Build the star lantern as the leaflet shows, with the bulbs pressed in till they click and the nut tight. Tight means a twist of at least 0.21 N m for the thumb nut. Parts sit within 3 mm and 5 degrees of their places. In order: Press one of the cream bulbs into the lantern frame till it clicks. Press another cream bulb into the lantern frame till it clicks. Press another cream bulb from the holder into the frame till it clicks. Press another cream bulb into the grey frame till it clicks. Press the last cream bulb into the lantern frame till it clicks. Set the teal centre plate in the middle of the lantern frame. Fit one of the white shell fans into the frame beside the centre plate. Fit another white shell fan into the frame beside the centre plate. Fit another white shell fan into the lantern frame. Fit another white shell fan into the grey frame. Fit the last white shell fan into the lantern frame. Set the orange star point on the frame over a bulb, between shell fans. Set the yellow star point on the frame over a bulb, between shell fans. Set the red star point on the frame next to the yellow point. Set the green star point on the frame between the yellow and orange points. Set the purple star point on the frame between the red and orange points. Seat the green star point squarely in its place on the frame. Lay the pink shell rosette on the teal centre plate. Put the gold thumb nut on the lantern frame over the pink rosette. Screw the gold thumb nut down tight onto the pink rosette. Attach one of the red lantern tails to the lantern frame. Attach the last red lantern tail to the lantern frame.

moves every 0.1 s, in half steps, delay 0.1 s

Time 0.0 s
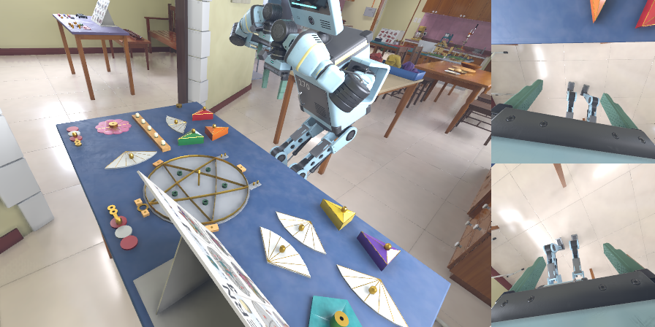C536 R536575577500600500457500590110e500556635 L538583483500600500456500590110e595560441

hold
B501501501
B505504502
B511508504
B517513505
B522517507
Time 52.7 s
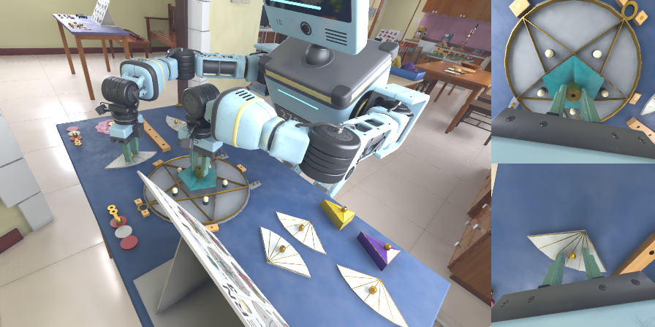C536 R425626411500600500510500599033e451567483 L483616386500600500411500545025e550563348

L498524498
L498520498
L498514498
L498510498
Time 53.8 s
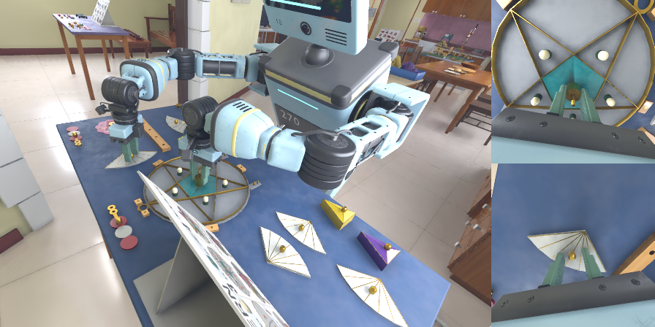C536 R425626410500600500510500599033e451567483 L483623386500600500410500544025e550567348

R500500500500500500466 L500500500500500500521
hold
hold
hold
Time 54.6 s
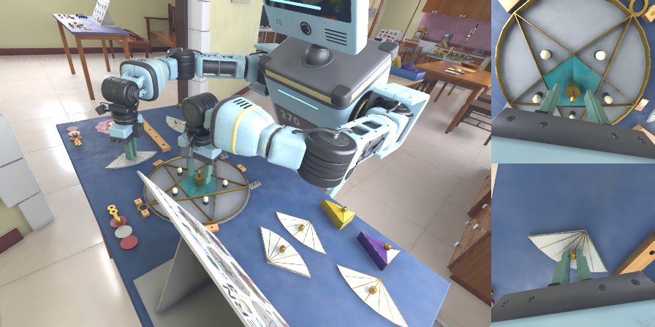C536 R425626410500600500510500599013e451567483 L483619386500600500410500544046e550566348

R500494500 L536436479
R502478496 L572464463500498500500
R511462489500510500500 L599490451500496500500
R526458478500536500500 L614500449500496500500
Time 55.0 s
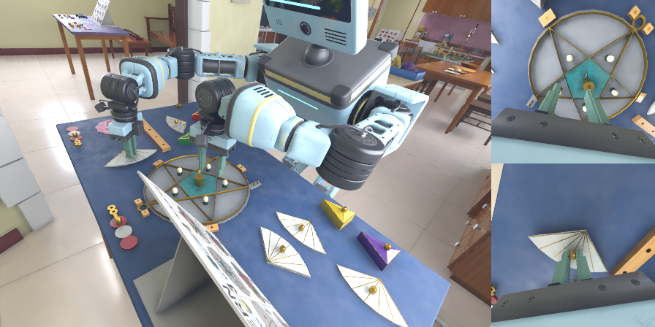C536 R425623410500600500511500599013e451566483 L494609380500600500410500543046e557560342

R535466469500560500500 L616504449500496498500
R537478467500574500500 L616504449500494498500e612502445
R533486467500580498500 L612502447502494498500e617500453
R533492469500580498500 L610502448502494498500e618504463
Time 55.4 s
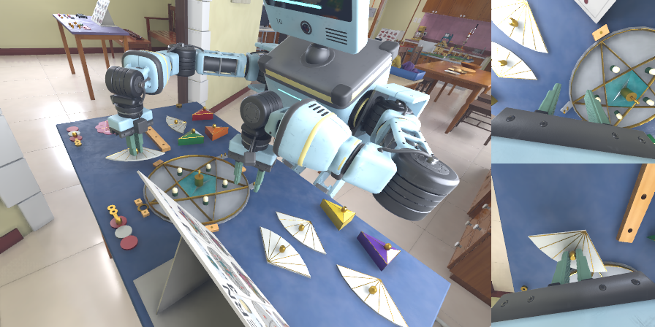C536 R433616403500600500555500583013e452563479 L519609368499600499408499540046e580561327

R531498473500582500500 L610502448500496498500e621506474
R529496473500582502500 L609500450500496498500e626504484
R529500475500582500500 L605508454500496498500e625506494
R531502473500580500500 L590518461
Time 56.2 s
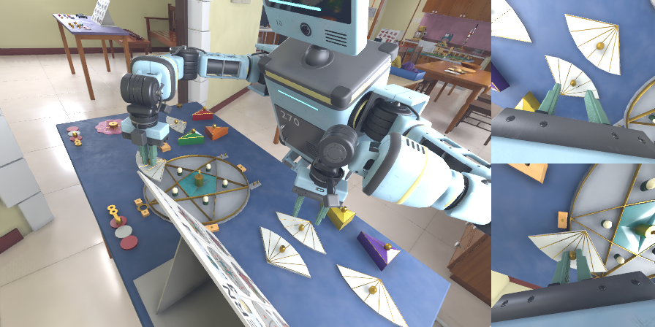C536 R447616391500600500597500474013e456562468 L555617352499600500406499535046e626565322

R529506475500564500500 L498510500
R522514480500550500500
R516516483500536500500
R509516491500524500500
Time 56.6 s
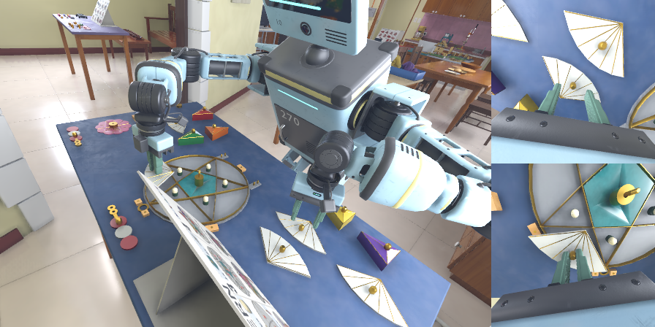C536 R452618386500600500576500435013e458562463 L555619352500600500406500535046e626566322

R504512496500512500500
R502504500500504500500
R500500500
hold
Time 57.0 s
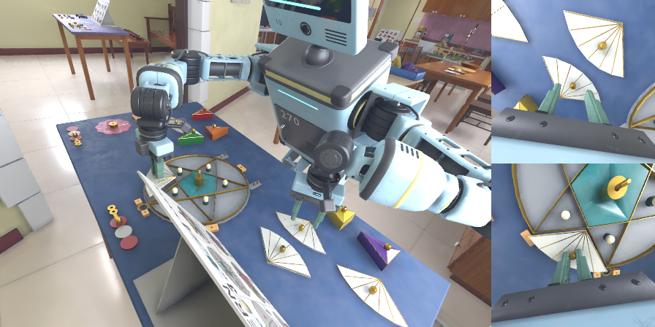C536 R453620385500600500570500429013e459563462 L555619352500600500406500535046e626566322

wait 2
R500506498500502500500 L502510498500500500488
R502512496 L502520498
R503514494500502500500 L500526500
R500510496 L500526500
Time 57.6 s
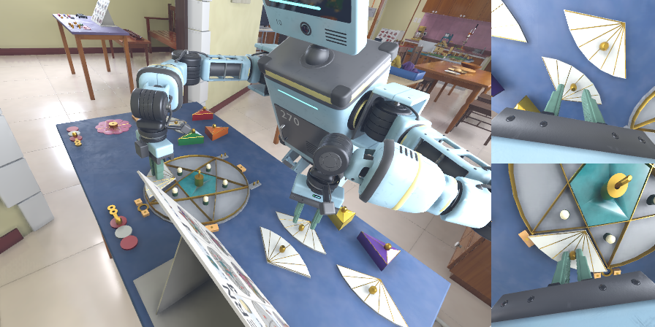C536 R453621384500600500570500428013e459564461 L555621352500600500406500535034e626567322

R500508498 L500522500
R500508500 L500514500
R500508500
R500508500
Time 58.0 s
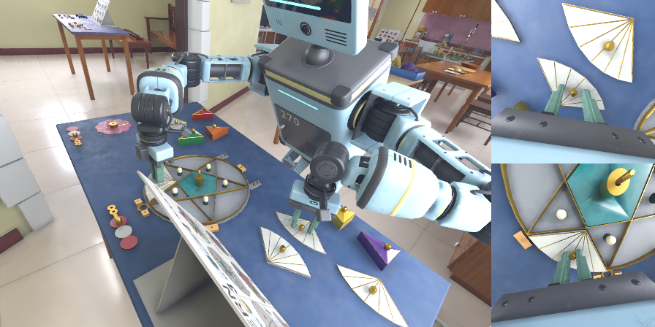C536 R453623384500600500569500428013e460565461 L555626352500600500406500535034e626569322

R500508502
R500508502
hold
hold
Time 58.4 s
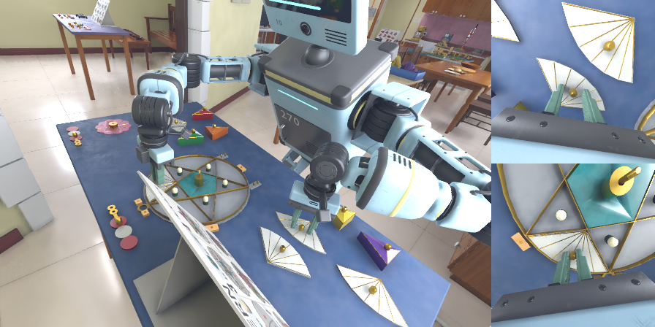C536 R454625384500600500569500428013e459566461 L555626352500600500406500535034e626569322

R500502500500500500521 L500500500500500500466
hold
R500502500
hold
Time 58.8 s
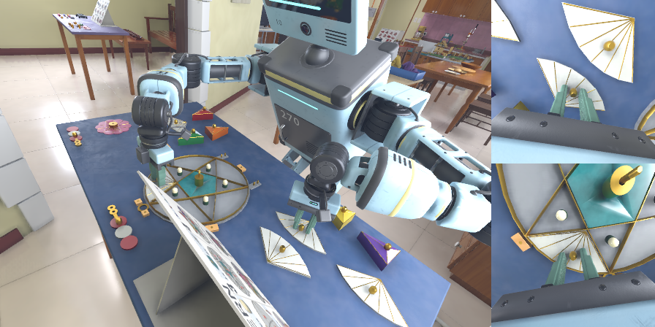C536 R453625384500600500569500428033e459566461 L555626352500600500406500535015e626569322

R500496500 L500496500
R500480500 L498480500
R500464504 L490462499
R497454530500496500500 L458454502500494500500
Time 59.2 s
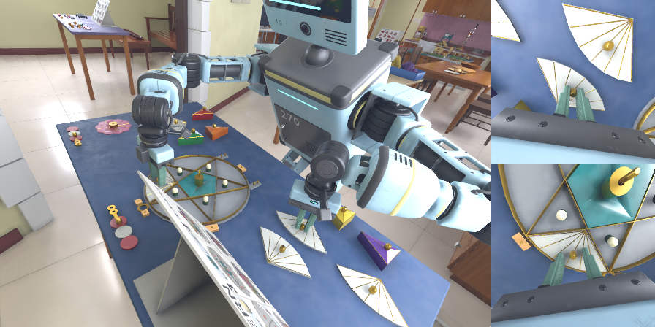C536 R453624384500600500569500428034e459565461 L555624352500600500406500535013e626568322

R496454560500492500500 L423454507500488500500
R491470588500486500500 L399470510498482498500e390482495
R491490608500482498500 L386492511498478500500e383488505
R491498614500478498500 L383504509500474502500e388498513
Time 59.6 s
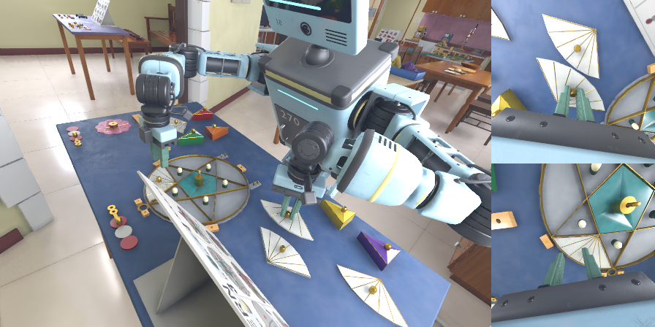C536 R453615396499600500574500432034e454561473 L540615353501600500404501527013e609565321

R489500611500474498500 L385506509500472502500
R491502612502472498500 L385506509500470502500
R493502612502472500500 L383504509500470502500
R491502612500472500500 L383502507500472502500
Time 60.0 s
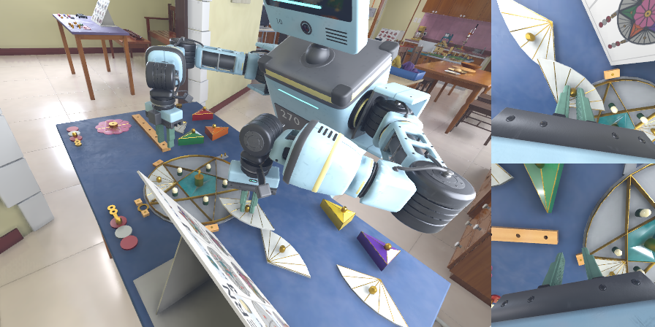C536 R451614421500600500585500447034e449561498 L514616355501600500400501506013e585565325

R489502611500470498500 L385500507498474502500
R489500611502470498500 L393500508498476502500
R489500609502472500500 L407500507498480502500
R489502607500474500500 L429508505500488502500
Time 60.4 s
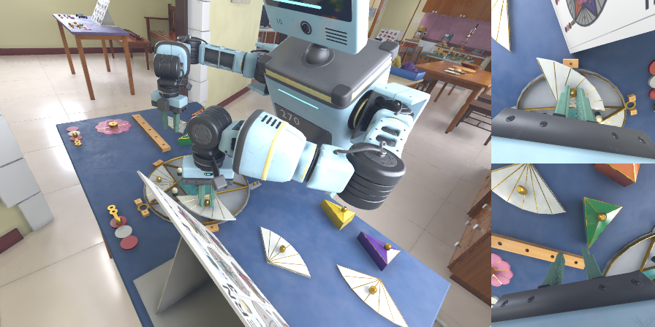C536 R448614446500600500595500468034e451562523 L489616357501600500401501486013e563565337

R491504608500478500500 L449516503500492502500
R492504600502482500500 L470518501
R494506586502486498500 L486514499500498502500
R496514560500490498500 L496510498500498500500
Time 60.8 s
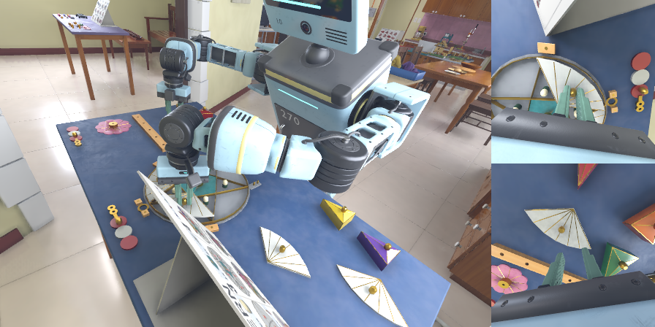C536 R446615469499600500599500485034e460564545 L477618358500600500402500479013e553566345

R497522532500494500500
R497518514
R498508504
hold
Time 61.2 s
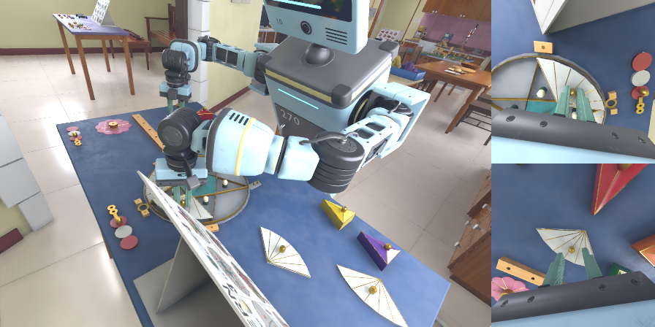C536 R446619478500600500600500490034e466565553 L476620358500600500402500478013e553566346

R500500498
hold
hold
L500506500
L498512500500498500500
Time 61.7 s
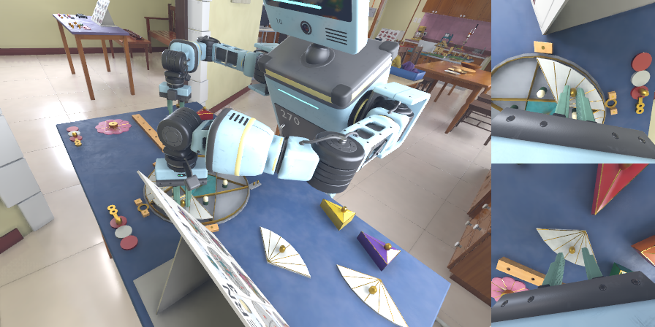C536 R445619478500600500599500490034e465565552 L476620358500600500402500478013e553566346

L496512500
L496510502500498500500
L498510500
L500508500
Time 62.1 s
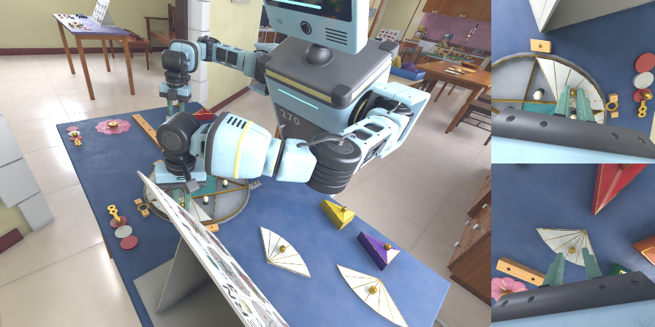C536 R445619478500600500599500490034e465565552 L476623358500600500403500477013e552568346

L500508500
L500508500
L500508500
L500508500
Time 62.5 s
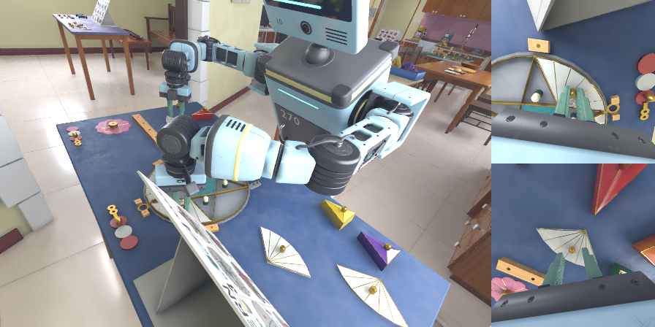C536 R445619478500600500599500490034e465565552 L476624358500600500403500477013e552569346

hold
hold
L500504500500500500521
hold
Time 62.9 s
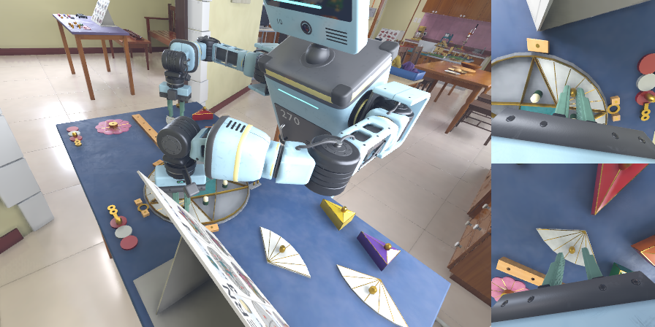C536 R445619478500600500599500490034e465565552 L476625358500600500403500477013e552569346

hold
hold
hold
hold
L500490500
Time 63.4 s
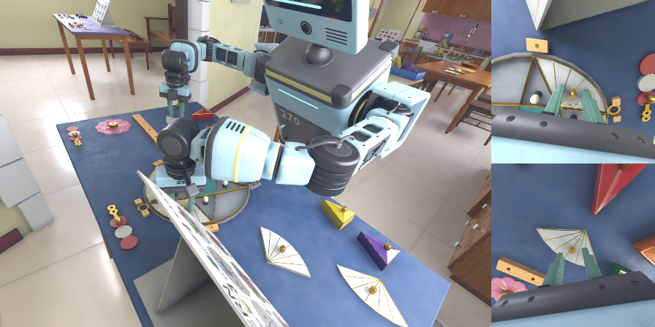C536 R445619478500600500599500490034e465565552 L476625358500600500403500477034e552569346

L500472500
L511452495500496500500
L527434489500490500500
L550436481500476500500
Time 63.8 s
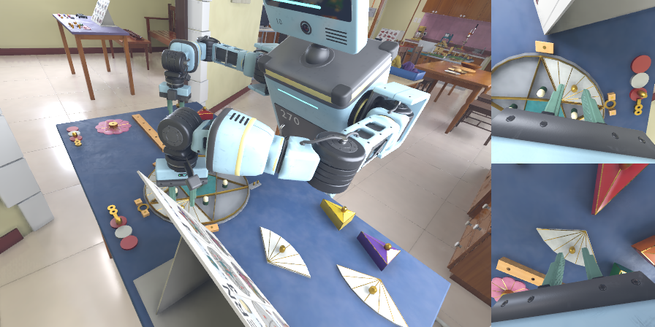C536 R445619478500600500599500490034e465565552 L477618357500600500403500474034e553566345

L575456473500460500500
L589480469500448500500e580486442
L594492467500438500500e588490444
Re498496500 L594498467502432498500
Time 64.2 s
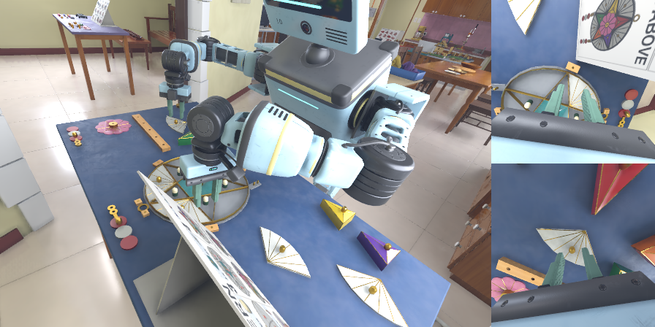C536 R445619478500600500599500490034e465565552 L494609351499600499417499445034e567561334

L593502469502430498500
R500500500 L593500469500430500500
L593502469500430498500
L591502469502432498500
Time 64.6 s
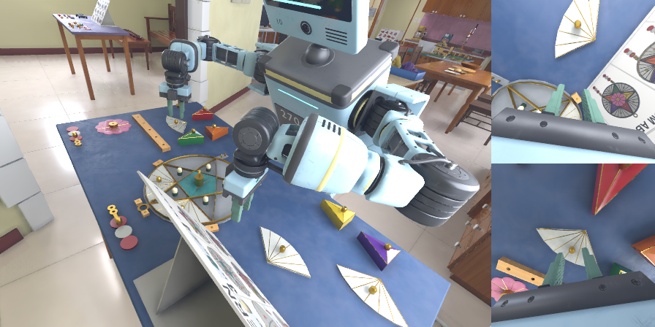C536 R446619478500600500599500490034e466565552 L515609344499600499456499410034e587561325

L594506467502434500500
L588516466500442500500
L573528469500454498500
L552534477500466498500
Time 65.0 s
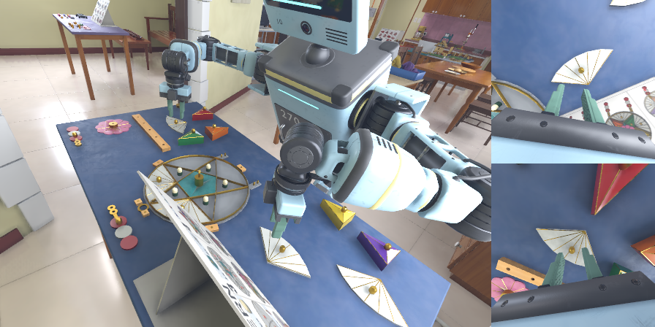C536 R446619478500600500599500490034e466565553 L535611337499600500502500400034e608563321

L527536489500480498500
L510528497500490498500
L502516498500496500500
L500506498
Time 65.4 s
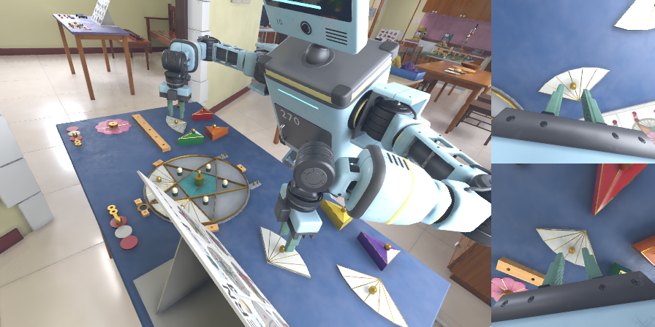C536 R445619478500600500599500490034e466565553 L540618335500600500516500401034e616566321

hold
hold
hold
L498510500
L496520500
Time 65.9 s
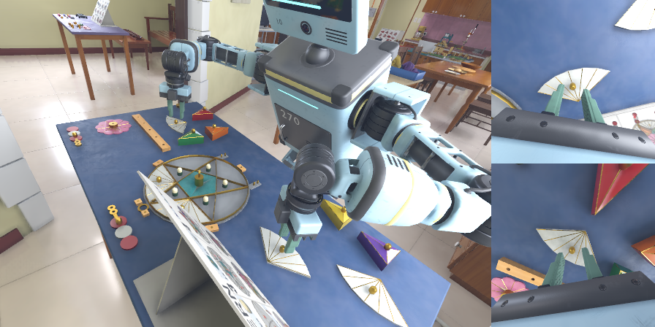C536 R446619478500600500599500490034e466565552 L540619335500600500516500401034e616566321

L496526498
L498528498
L500522500
L500514500
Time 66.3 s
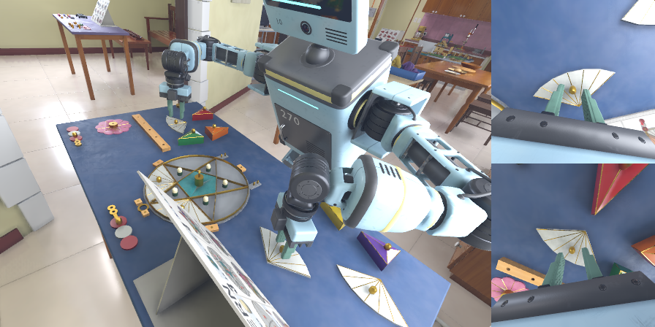C536 R446619478500600500599500490034e466565552 L540624334500600500516500401034e616568321

hold
hold
hold
L500500500500500500466
hold
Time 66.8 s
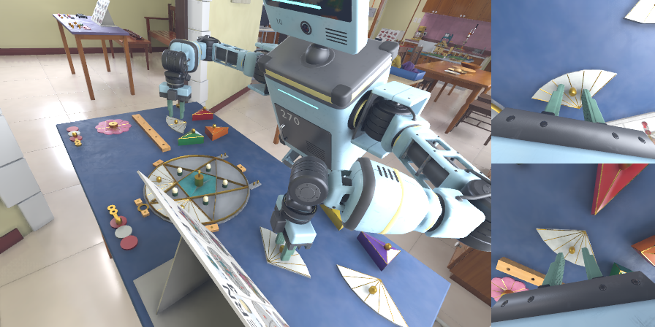C536 R446619478500600500599500490034e466565552 L540626334500600500516500401034e616569321

hold
hold
hold
hold
L498492500e496488500
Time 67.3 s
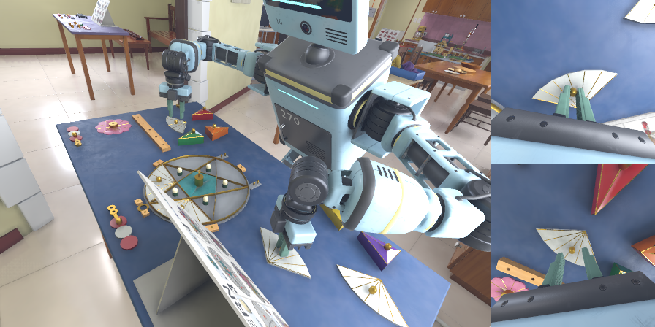C536 R446619478500600500599500490034e466565552 L540626334500600500516500401013e616569321

L498474504
L488458521
L477454550
L464462577
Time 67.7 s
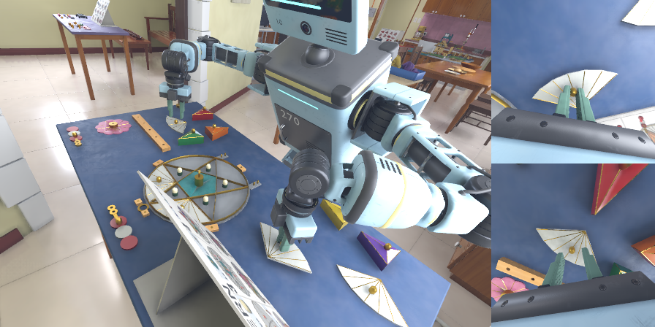C536 R446619478500600500599500490034e466565552 L538621336500600500516500401013e614566321

L453478594
L448490603e408490511
L447496605e406490517
L447500605e401496524
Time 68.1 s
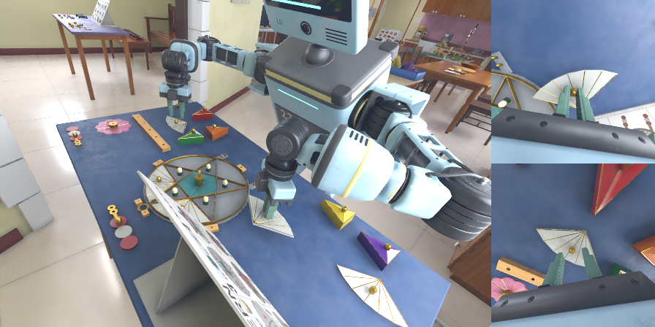C536 R445619478500600500599500490034e466565552 L529615356500600500516500401013e598564322

L449504606e400500532
L449502606e400500540
L447502605e401498549
L452502600
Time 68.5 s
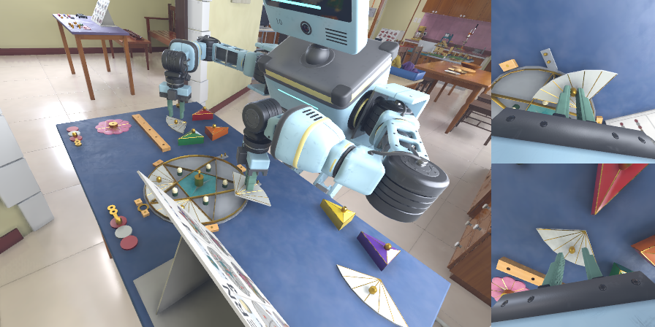C536 R445619478500600500599500490034e465565552 L517615380500600500516500401013e575563329

L455500588
L463506571
L473514552
L483518532
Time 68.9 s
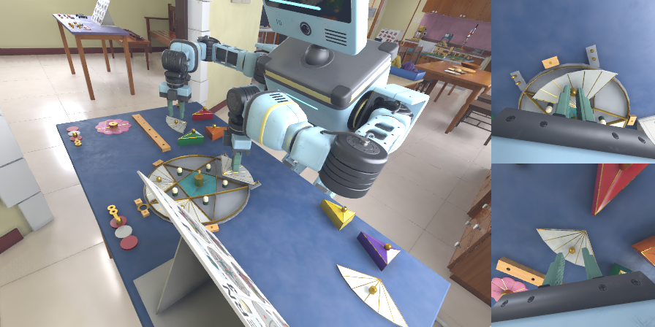C536 R445619478500600500599500490034e465565552 L508616399500600500516500401013e558563341

L492516515
L498510504
L500506500
hold
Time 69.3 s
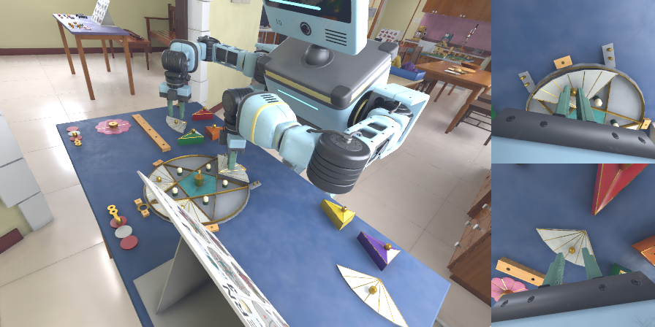C536 R446619478500600500599500490034e465565552 L505619404500600500516500401013e554565344

hold
L500498500
hold
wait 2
R498510500 L500506502
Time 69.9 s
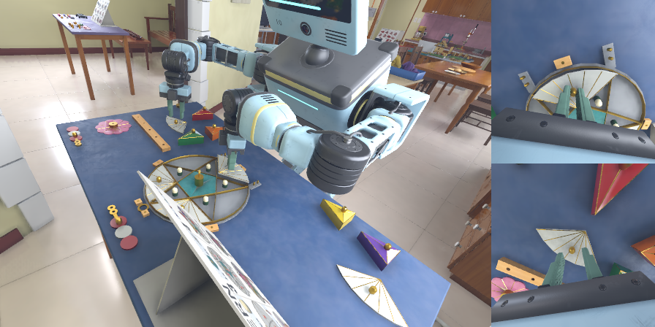C536 R446619478500600500599500490034e466565553 L505620404500600500516500401013e554565344

R496520500 L498514504
R496528500 L498514504
R498528500 L498510502
R500522500 L498508502
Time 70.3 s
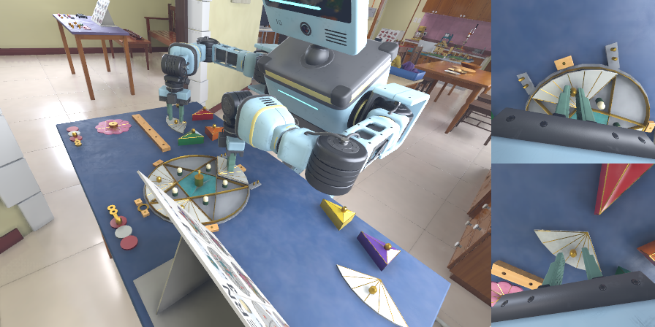C536 R445624478500600500599500490034e465566552 L505622404500600500516500401013e554566344

R500512500 L498508502
L500508502
L502508500
R500500500 L502508500
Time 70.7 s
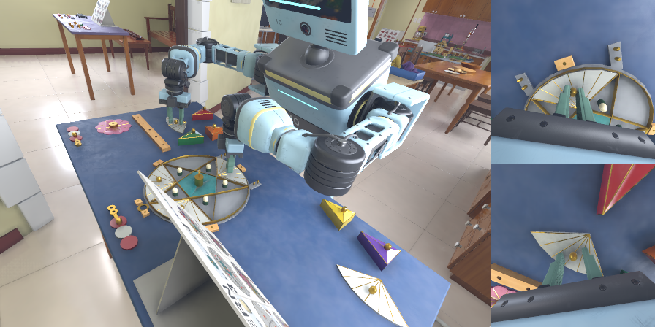C536 R445626478500600500599500490034e465566552 L505624405500600500516500401013e553568345

L500508500
hold
hold
L500500500
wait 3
R500500500500500500466 L500500500500500500521
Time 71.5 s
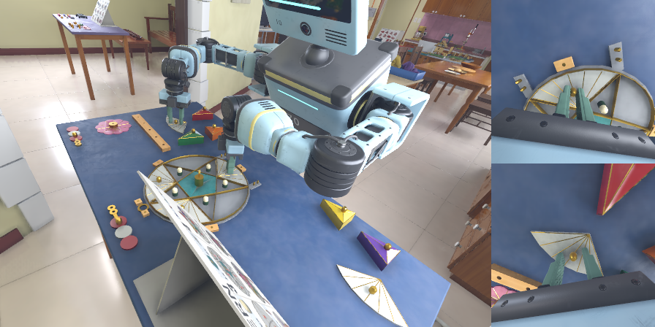C536 R445626478500600500599500490034e465566552 L505625404500600500516500401013e553568345

hold
hold
hold
R500494500 L500494500
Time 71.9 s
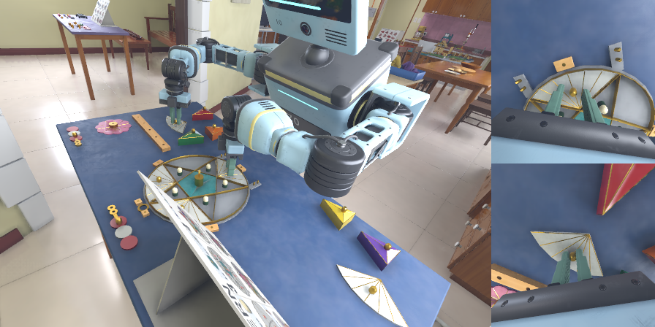C536 R445626478500600500599500490013e465566552 L505625404500600500516500401034e553568345

R500482500 L500478500
R498464500 L502454496
R498444500 L509426489
R498434500 L522412476
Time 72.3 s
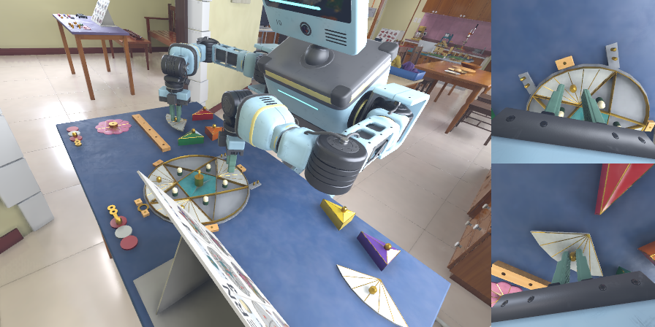C536 R445622478500600500599500490013e465566552 L505619404500600500516500401034e554565344

R498438498 L545420454500504500500
R500450498 L565440434500508500500
R500466498 L574466421500510498500
R502482498 L579488415500512498500
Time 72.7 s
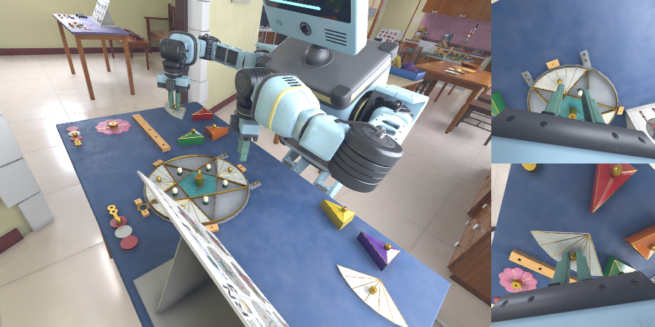C536 R444609478500600500599500490013e465564552 L514602395499600500513500401034e564557336

L583496416500514498500e612502447
R500498500 L585500416500514498500
L587504412500512500500
L589506412500512500500
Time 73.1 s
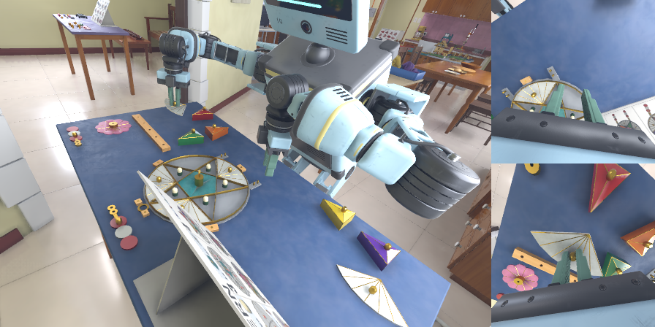C536 R444606477500600500599500490013e465562551 L532600376500600500503500400034e588558325

L587504414498512498500
L582504420498510498500
L574504425500510498500
L565506434500508500500
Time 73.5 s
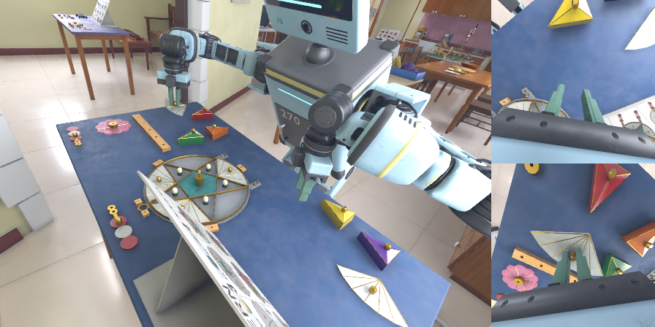C536 R444606478500600500599500490013e465562551 L551601357500600500494500400034e618562321

L547512450
L529514469498502498500
L511512487
hold
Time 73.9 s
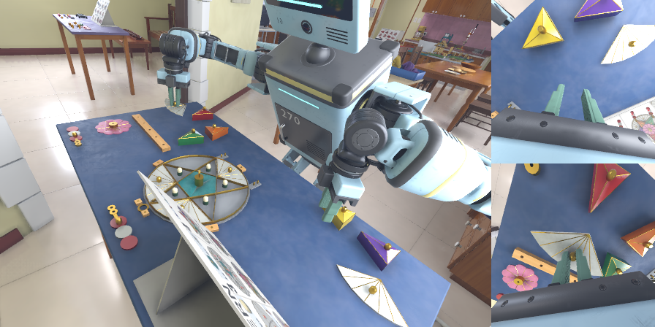C536 R445606478500600500599500490013e465562551 L562604346500600500490500400034e634564324

L500502500500500500500
hold
hold
hold
